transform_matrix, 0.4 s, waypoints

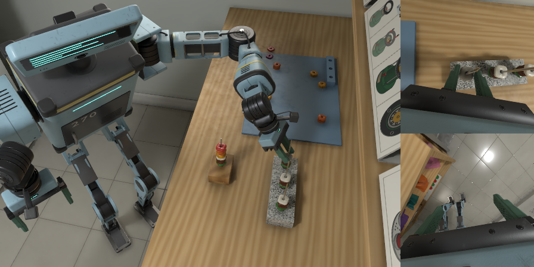R 431 -291 243, 0 0 -100, 0 -100 0, 110. L 637 392 102, 53 23 -82, 41 -91 0, 32. Base. Camera 1048 -246 1055, -53 38 -76, 62 78 -4
right matrix: 1.000 0.000 0.001 0.431 0.000 -1.000 -0.001 -0.291 0.001 0.001 -1.000 0.243; gripper: 0.110
left matrix: 0.746 0.408 0.527 0.637 0.334 -0.913 0.233 0.392 0.576 0.002 -0.817 0.102; gripper: 0.032
base: 0.000 0.000 0.000

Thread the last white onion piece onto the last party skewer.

right matrix: 1.000 0.000 0.001 0.431 0.000 -1.000 0.000 -0.291 0.001 0.000 -1.000 0.243
left matrix: 0.750 0.400 0.527 0.637 0.326 -0.917 0.232 0.391 0.576 -0.003 -0.818 0.102; gripper: 0.048
